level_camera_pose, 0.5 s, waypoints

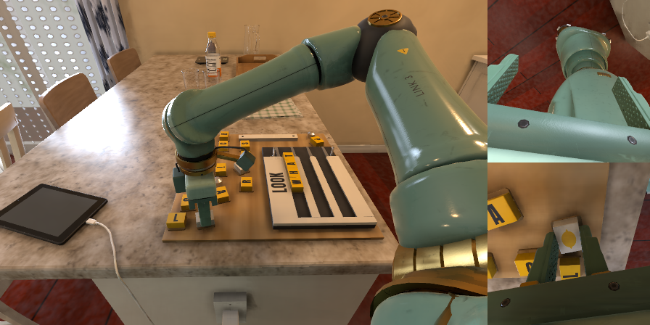R -79 368 329, 0 100 -1, 22 -1 -97, 26. L -295 91 -60, 0 100 0, 71 0 71, 110. Base. Head -45 36. Camera 405, 0 59 81, 100 0 0
R480592332500600499522499403026 L426523235500600500571500571110 B500500500 E500500

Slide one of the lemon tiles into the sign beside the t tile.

R496580352500600499468499405000
